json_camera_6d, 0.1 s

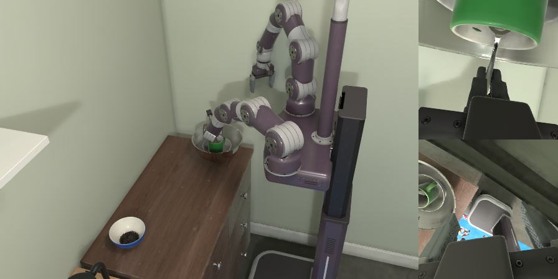R 257 -257 2028, 1 76 65, 92 -27 29, 94. L 29 -64 2095, 9 -16 98, -100 0 9, 10. Camera 1349, -5 -80 -59
{"right": {"position": [0.257, -0.257, 2.028], "rotation": [-0.400, -0.594, 0.698, 0.916, -0.271, 0.295], "gripper": 0.094}, "left": {"position": [0.029, -0.064, 2.095], "rotation": [0.013, 0.987, 0.160, -0.996, -0.001, 0.089], "gripper": 0.010}}

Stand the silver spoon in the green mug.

{"right": {"position": [0.258, -0.257, 2.027], "rotation": [-0.400, -0.594, 0.698, 0.916, -0.271, 0.294], "gripper": 0.094}, "left": {"position": [0.031, -0.051, 2.104], "rotation": [0.012, 0.987, 0.162, -0.996, -0.002, 0.084], "gripper": 0.000}}
